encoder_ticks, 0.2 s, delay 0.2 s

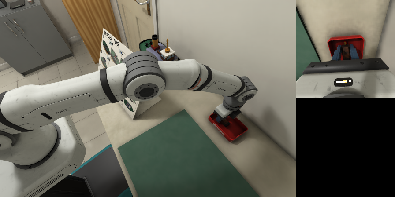R joints 25 79 44 0 57 73, 723 -304 21, 0 1 -100, 99 -13 0, 26. Torso joints 604. Base. Camera 307 -386 675, 28 50 -82, 79 -60 -10
2330,2945,2553,2053,2698,2875,26,604,0,0,2048

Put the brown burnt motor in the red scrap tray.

2330,2948,2550,2052,2697,2875,37,604,0,0,2048
